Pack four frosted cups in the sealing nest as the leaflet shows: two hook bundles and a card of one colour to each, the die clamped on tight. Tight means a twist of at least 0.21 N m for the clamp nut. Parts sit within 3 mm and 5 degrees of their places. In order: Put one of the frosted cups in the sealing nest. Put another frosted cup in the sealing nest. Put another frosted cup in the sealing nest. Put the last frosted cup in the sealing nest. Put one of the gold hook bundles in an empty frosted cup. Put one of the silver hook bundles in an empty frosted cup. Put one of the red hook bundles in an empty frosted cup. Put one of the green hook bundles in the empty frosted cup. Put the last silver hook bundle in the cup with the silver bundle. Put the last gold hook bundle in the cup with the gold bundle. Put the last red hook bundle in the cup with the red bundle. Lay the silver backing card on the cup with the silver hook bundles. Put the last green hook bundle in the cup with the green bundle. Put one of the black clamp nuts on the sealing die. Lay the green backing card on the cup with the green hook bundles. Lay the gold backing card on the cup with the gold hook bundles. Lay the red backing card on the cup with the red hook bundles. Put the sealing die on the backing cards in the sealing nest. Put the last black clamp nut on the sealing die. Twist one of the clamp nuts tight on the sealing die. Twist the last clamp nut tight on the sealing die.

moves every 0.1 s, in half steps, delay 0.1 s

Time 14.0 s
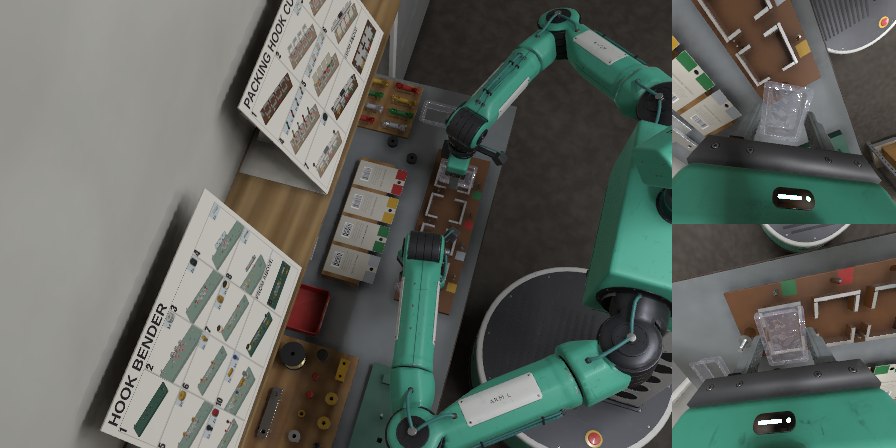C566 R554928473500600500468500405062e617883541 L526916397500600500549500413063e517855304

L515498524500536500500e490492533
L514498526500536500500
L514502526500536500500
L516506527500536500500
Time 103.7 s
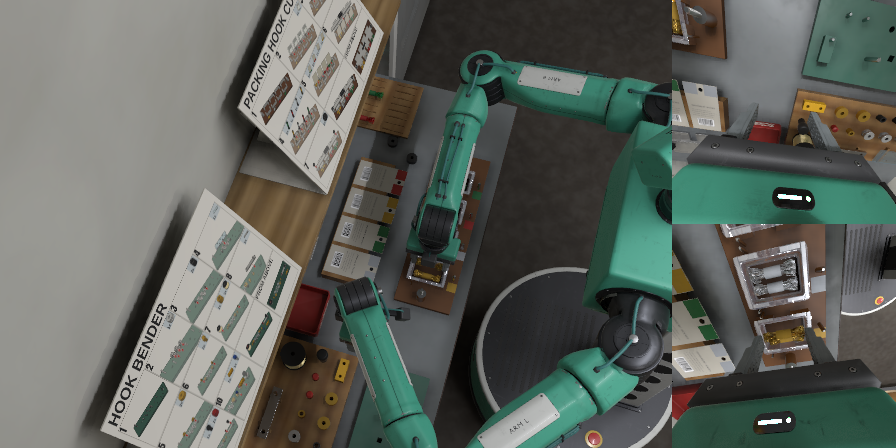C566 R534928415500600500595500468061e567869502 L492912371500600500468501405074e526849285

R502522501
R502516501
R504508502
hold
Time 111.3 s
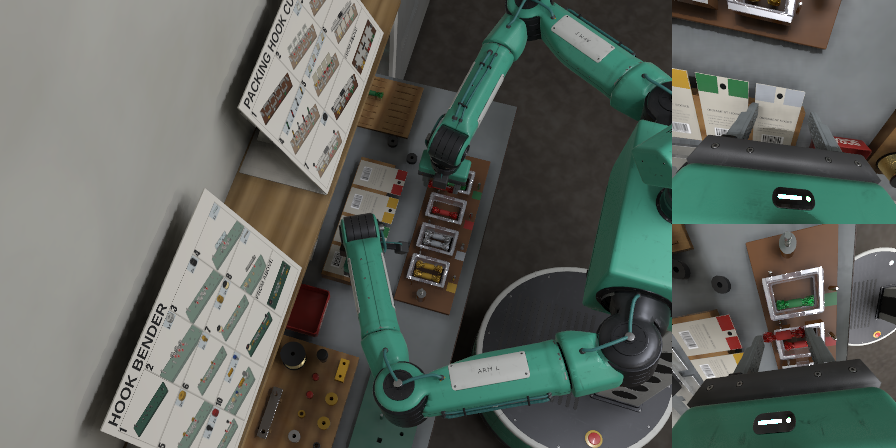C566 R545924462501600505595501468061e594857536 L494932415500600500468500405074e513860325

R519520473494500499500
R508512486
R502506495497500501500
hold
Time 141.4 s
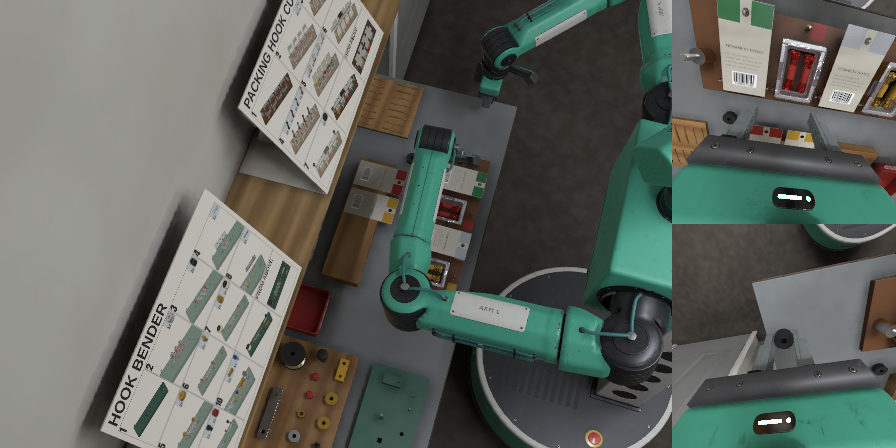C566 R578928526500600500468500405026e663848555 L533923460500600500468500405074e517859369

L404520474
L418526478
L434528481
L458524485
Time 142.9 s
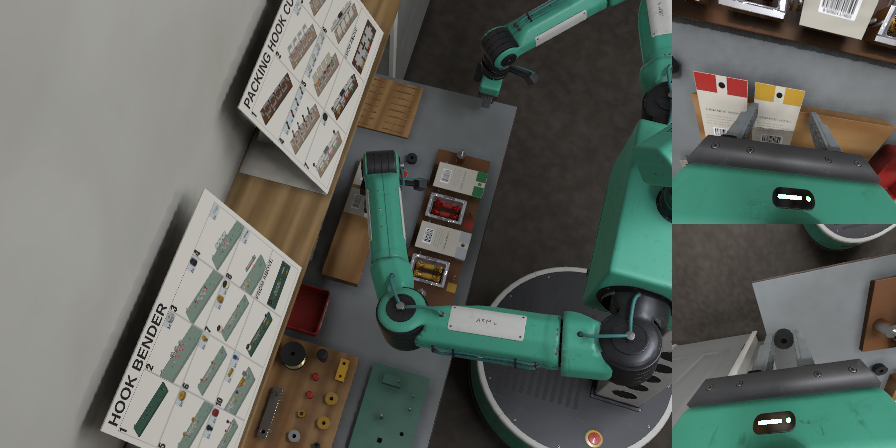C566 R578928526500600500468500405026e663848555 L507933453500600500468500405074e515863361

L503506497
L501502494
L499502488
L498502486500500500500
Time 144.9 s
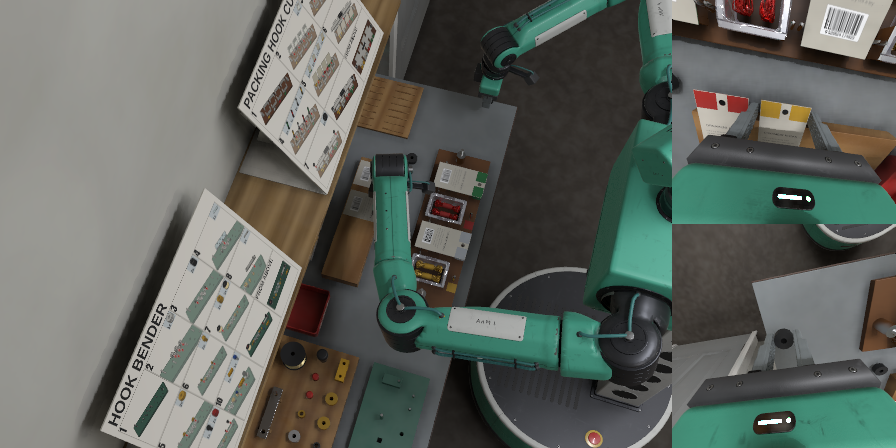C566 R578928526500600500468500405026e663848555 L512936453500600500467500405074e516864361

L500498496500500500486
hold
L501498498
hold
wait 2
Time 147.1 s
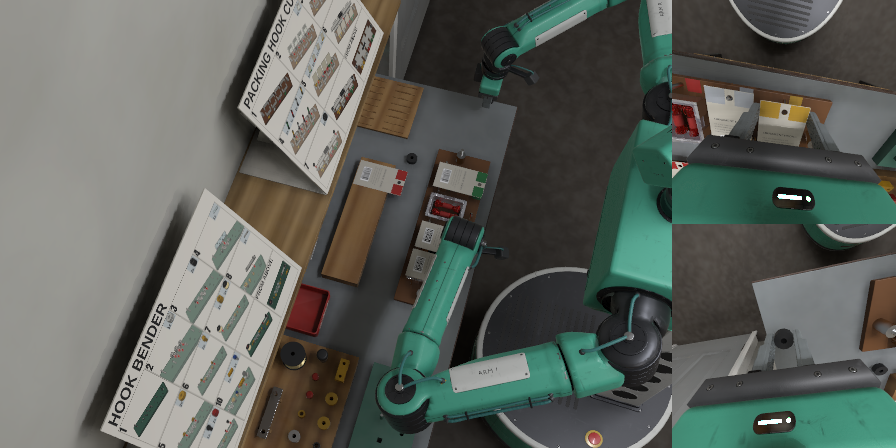C566 R578928526500600500468500405026e663848555 L547930409500600500467500405069e514864323

hold
L501500498
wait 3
L499506497
L498514499
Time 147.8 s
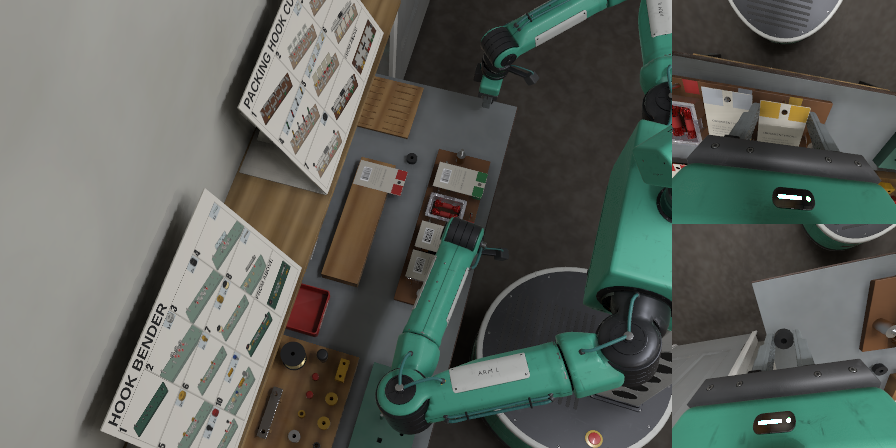C566 R578928526500600500468500405026e663848555 L547931409500600500467500405069e514864323

L499514497
L501510498
hold
L501502498
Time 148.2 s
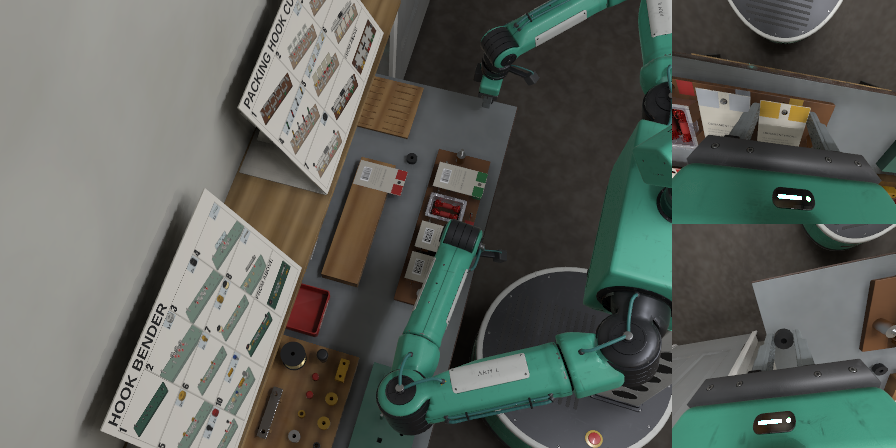C566 R578928526500600500468500405026e663848555 L547933409500600500467500405069e514866323

hold
hold
hold
L501498498500500500514
L501498498500500500505
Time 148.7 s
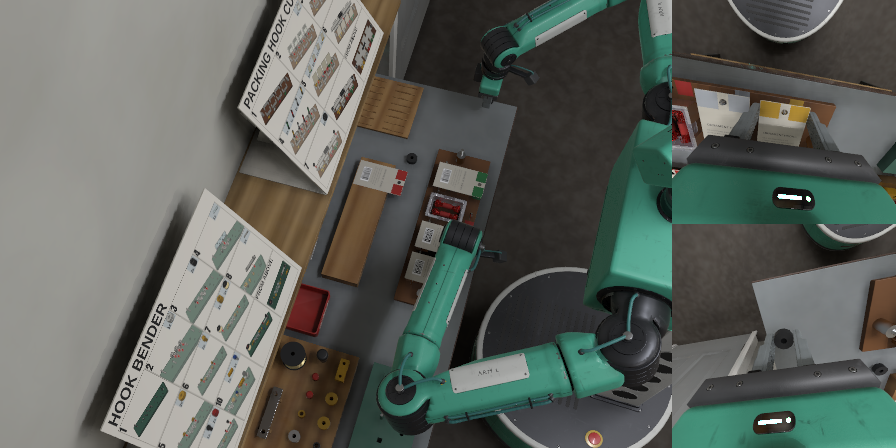C566 R578928526500600500468500405026e663848555 L547934409500600500467500405069e514866323

hold
hold
hold
hold
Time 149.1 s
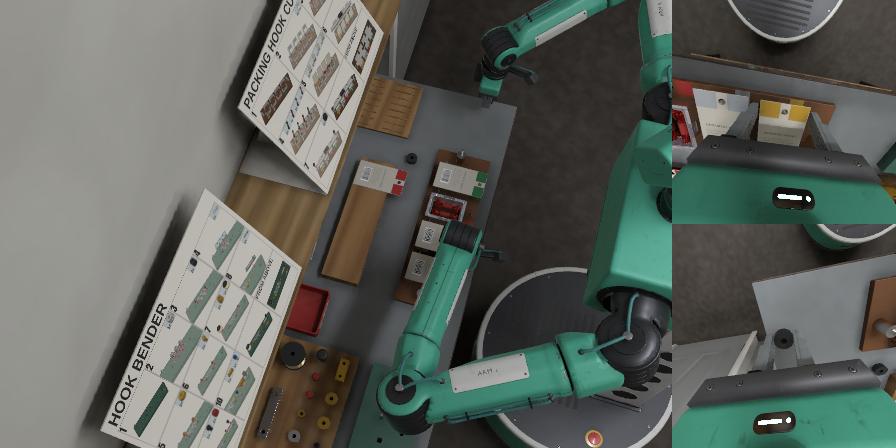C566 R578928526500600500468500405026e663848555 L547934409500600500467500405074e514866323

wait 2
L500478500
L497458507
L486448535
L472452566
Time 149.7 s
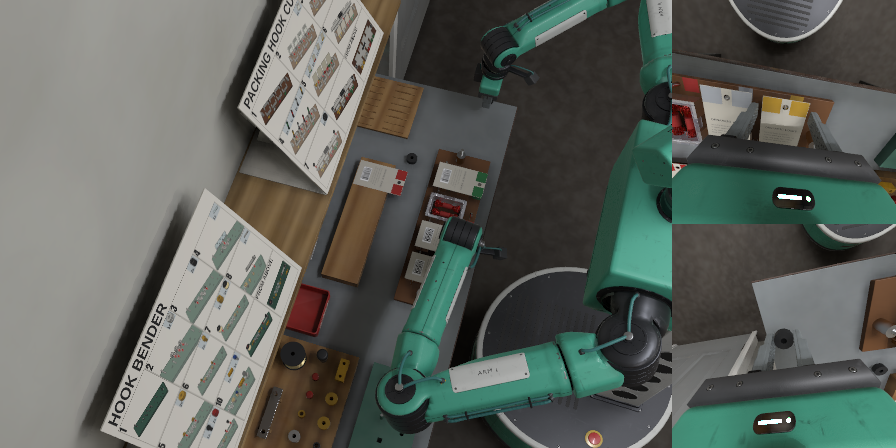C566 R578928526500600500468500405026e663848555 L546929410500600500467500405074e514864324

L462468588
L461484596
L458492597502500501500
L455498598
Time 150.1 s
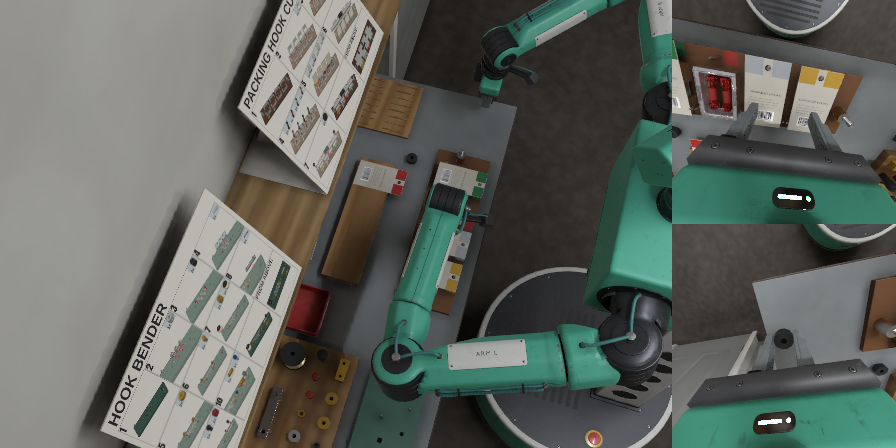C566 R578928526500600500468500405026e663848555 L539923428501600499467499405074e512860339

L454506598
L454512598
L455516598
L459520596
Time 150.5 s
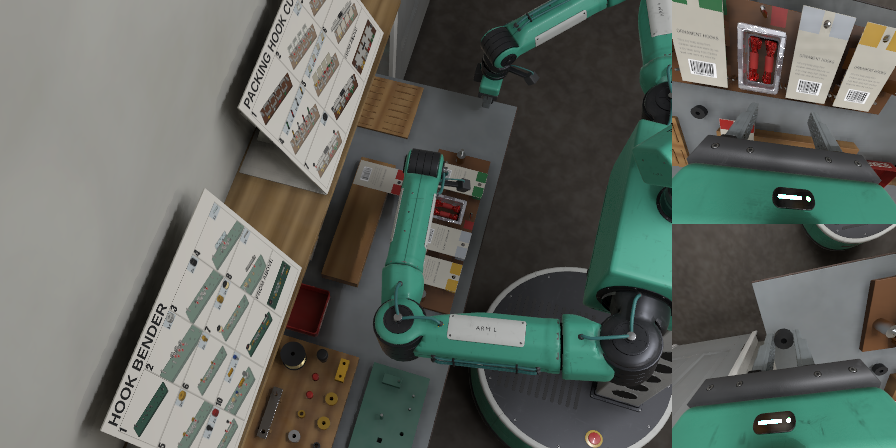C566 R578928526500600500468500405026e663848555 L528924449501600499467500405074e514860358

L465526587
L470530576
L479528552
L488524527
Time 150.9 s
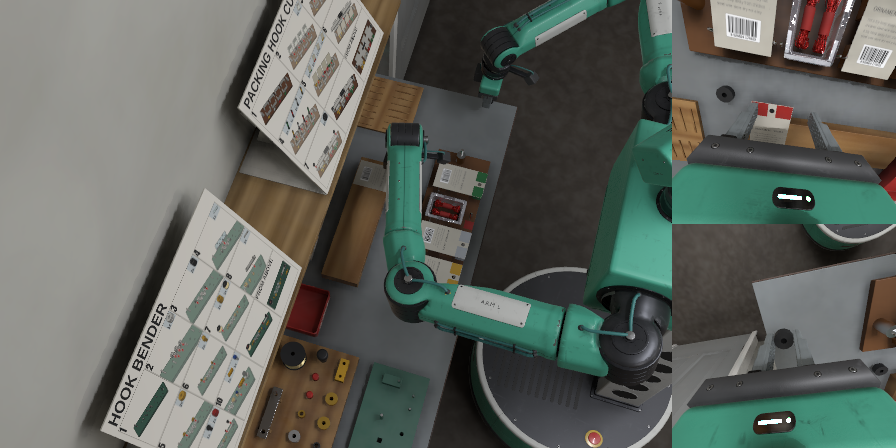C566 R578928526500600500468500405026e663848555 L520929469501600499468500405074e521863377

L494516508
hold
L502500496
hold
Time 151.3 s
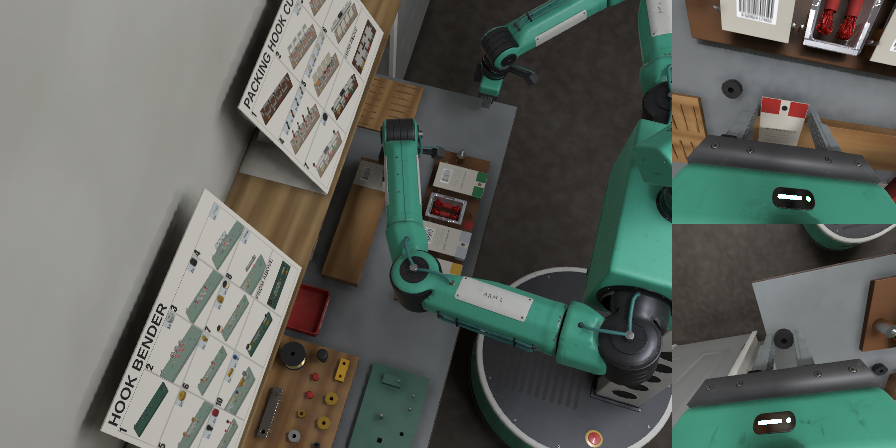C566 R578928526500600500468500405026e663848555 L518933473500600500467500405074e523864381

hold
hold
hold
L499510497
L499518497500498500500
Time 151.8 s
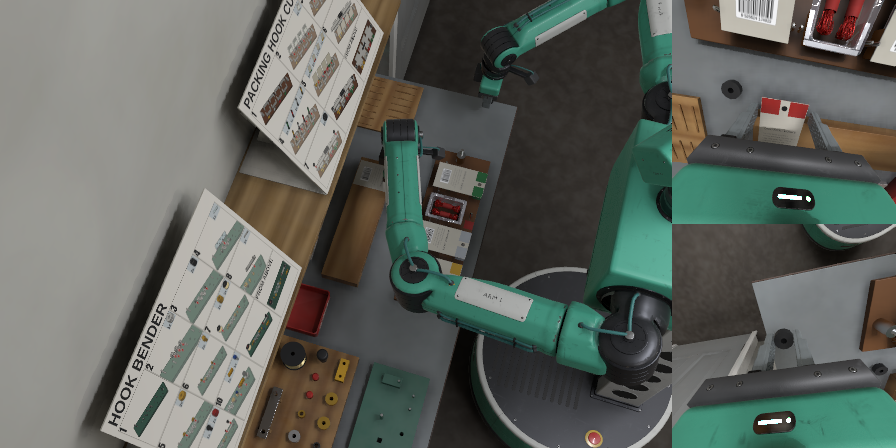C566 R578928526500600500468500405026e663848555 L518933473500600500467500405074e523864381

L501514498
hold
hold
hold
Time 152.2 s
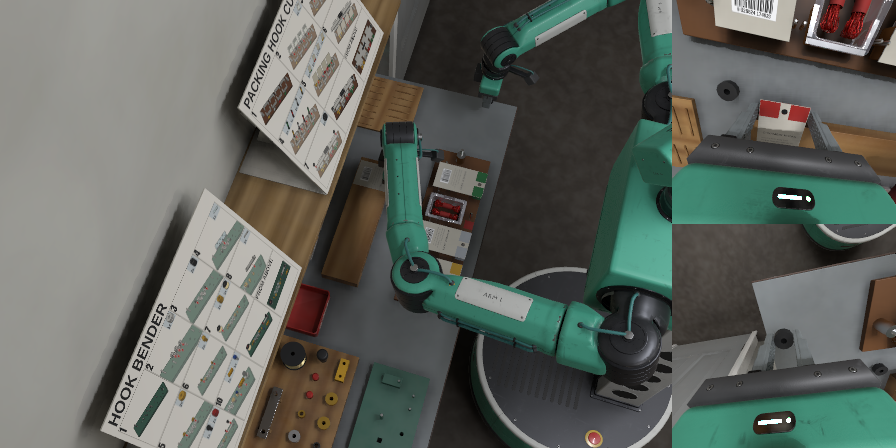C566 R578928526500600500468500405026e663848555 L518936473500600500468500405074e523866381

L502498496500500500486
hold
hold
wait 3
L509480495
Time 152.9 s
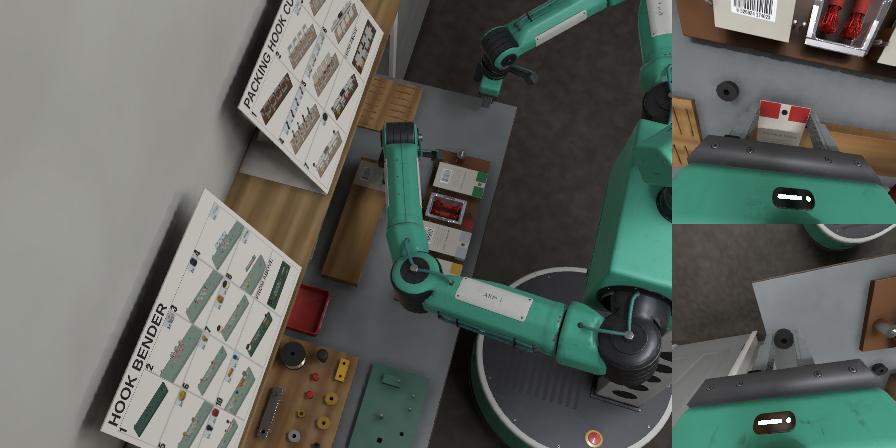C566 R578928526500600500468500405026e663848555 L518936473500600500468500405069e523866381

L521462488
L544452472
L568454456
L585464449
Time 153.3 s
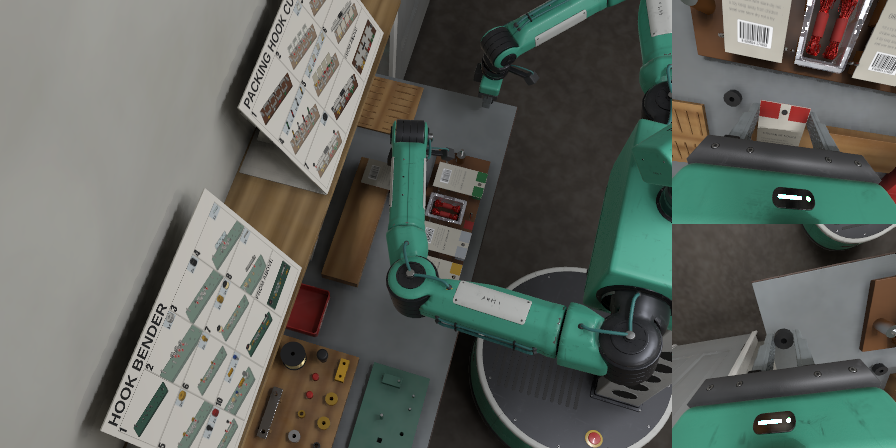C566 R578928526500600500468500405026e663848555 L525929469500600500468500405069e521863377

L595474446
L598486444
L597496445
L592512447
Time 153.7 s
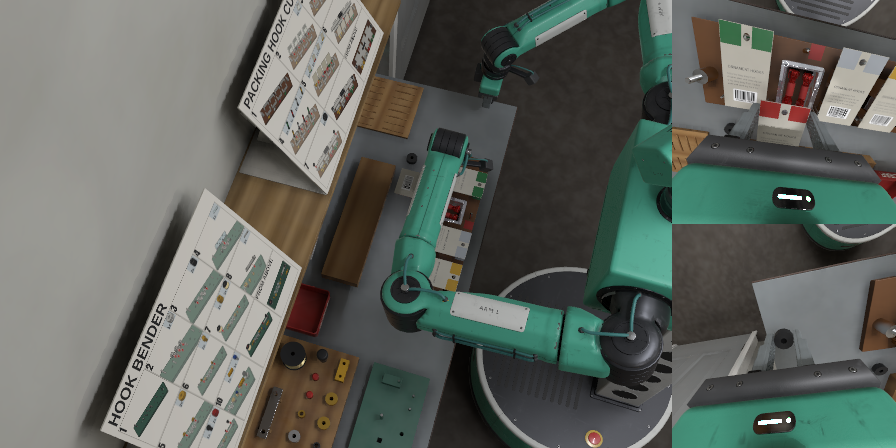C566 R578928526500600500468500405026e663848555 L545924458500600500468500405069e517861370

L580522455
L552526467
L529524480
L511516490
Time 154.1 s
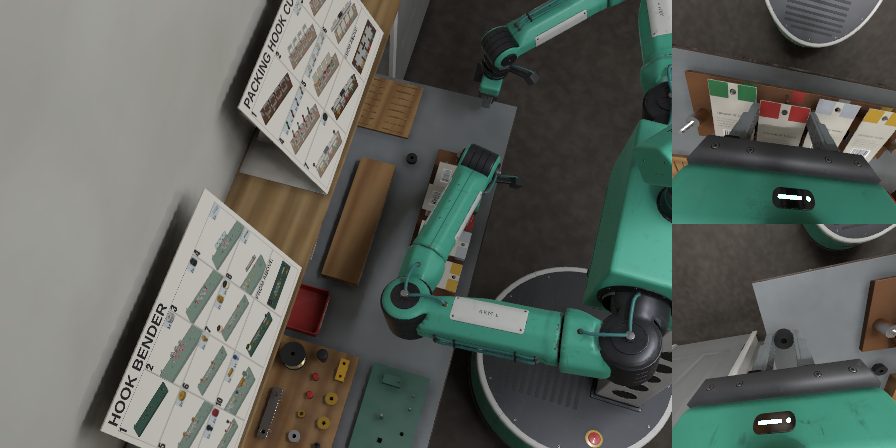C566 R578928526500600500468500405026e663848555 L560929450500600500468500405069e518865367

L504508495
hold
L501500498
hold
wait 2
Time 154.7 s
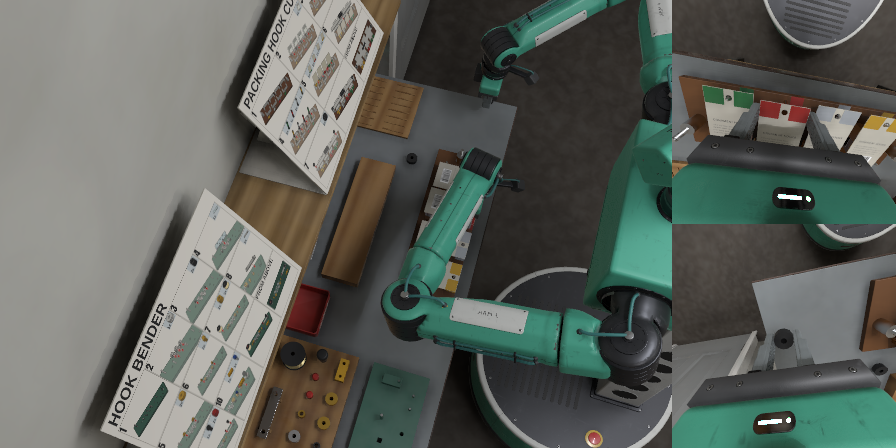C566 R578928526500600500468500405026e663848555 L560931449500600500468500405069e518866367

L500506496
L500514496
L502516496
L502510496
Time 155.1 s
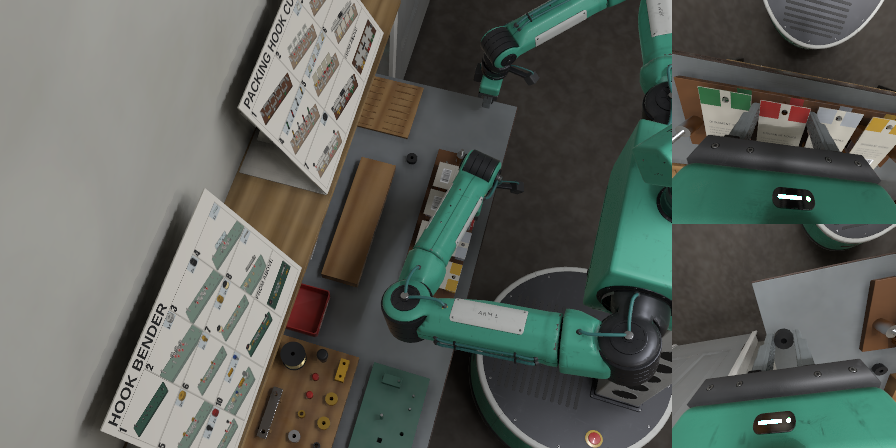C566 R578928526500600500468500405026e663848555 L560933449500600500468500405069e518867367

L501504498
L501500498
hold
hold
L501498498502498501514
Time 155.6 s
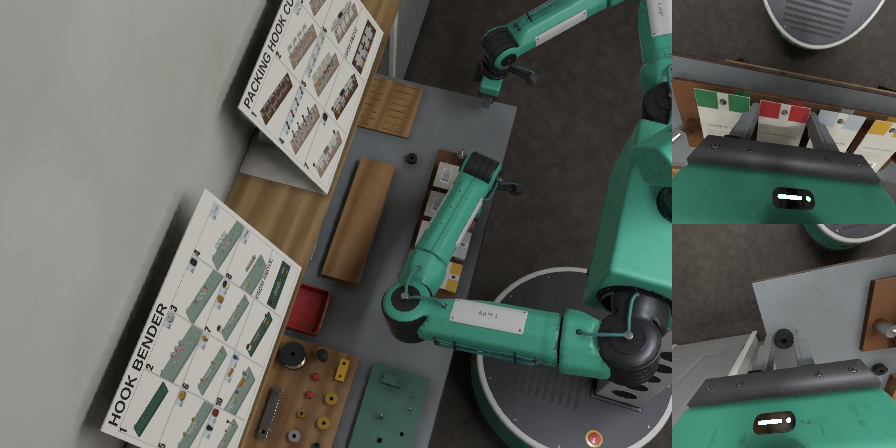C566 R578928526500600500468500405026e663848555 L561934449500600500468500405069e518868367

L501498498502498501505
L501498498500500500500
hold
hold
hold
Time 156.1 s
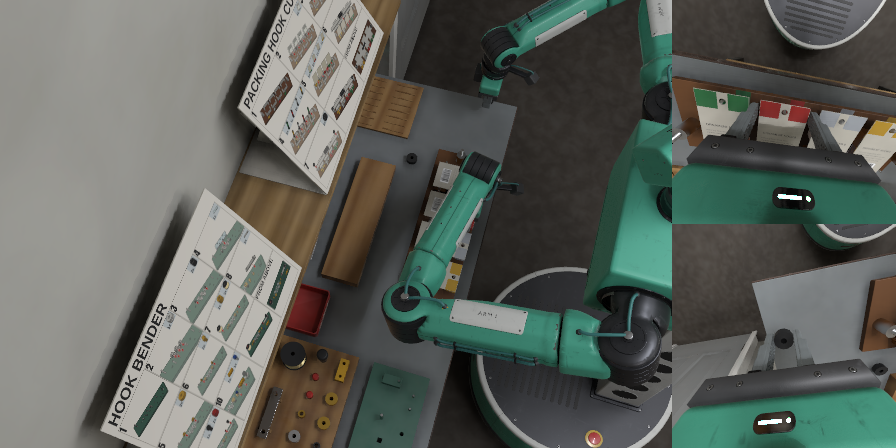C566 R578928526500600500468500405026e663848555 L560934449500600500469500405074e518868367

L499478497
L492458499501500503500
L461450504501500507500
L427452511504500511500e489468486
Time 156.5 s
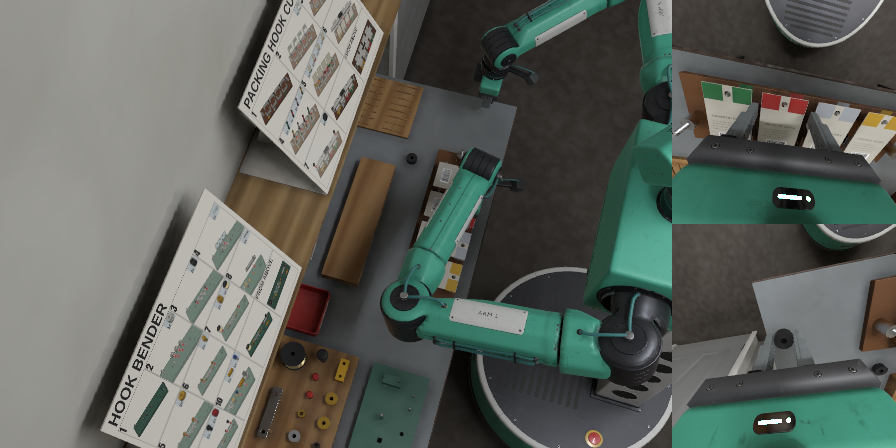C566 R578928526500600500468500405026e663848555 L559928449499600500469500405074e517865367

L403460515505500513500
L391472517506498516500
L389482518507498519500
L391488518506500520500
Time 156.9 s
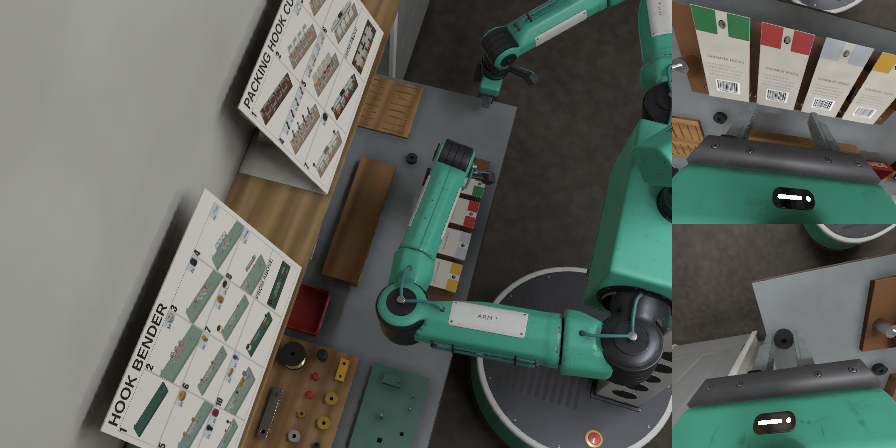C566 R578928526500600500468500405026e663848555 L540922452490599503469500405074e515858363

L389494518505500522500
L388496515507498523500
L387498517509498524500
L387500517509498524500
